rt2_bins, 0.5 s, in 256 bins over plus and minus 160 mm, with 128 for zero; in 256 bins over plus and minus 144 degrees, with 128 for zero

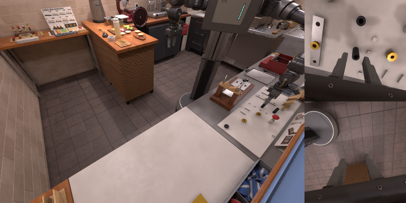R 431 -350 1182, 0 0 -100, 89 -45 0, 42. L 510 428 931, 0 0 -100, 89 -45 0, 34. Base. Camera 1437 -86 1580, -65 -27 -71, -39 92 0

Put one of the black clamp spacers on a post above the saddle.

0 128 128 128 128 128 128 159 128 128 111 128 128 128 175 128 128 128
